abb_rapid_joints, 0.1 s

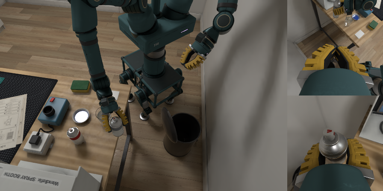R joints 53 38 -4 113 130 47 4, 481 -557 898, 87 -16 -47, -18 -98 0, 47. L joints -33 44 -3 102 56 32 70, 484 -212 1056, -2 -74 -67, -100 4 -1, 0. Torso joints 130. Camera 805 -652 1585, -46 33 -82, 58 81 0
T_ROB_R: MoveAbsJ [52.7,37.5,-3.9,113.2,130.5,46.9,3.9], vmax, fine, tool0;
T_ROB_R: g_MoveTo 47.0;
T_ROB_L: MoveAbsJ [-32.7,44.4,-2.8,102.3,56.1,32.1,70.2], vmax, fine, tool0;
T_ROB_L: g_MoveTo 0.0;
Set_torso [129.8];

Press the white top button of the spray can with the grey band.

T_ROB_R: MoveAbsJ [52.2,35.9,-3.5,118.6,123.0,49.2,2.6], vmax, fine, tool0;
T_ROB_R: g_MoveTo 37.3;
T_ROB_L: MoveAbsJ [-37.3,48.3,-2.4,99.3,57.3,27.9,74.1], vmax, fine, tool0;
T_ROB_L: g_MoveTo 0.9;
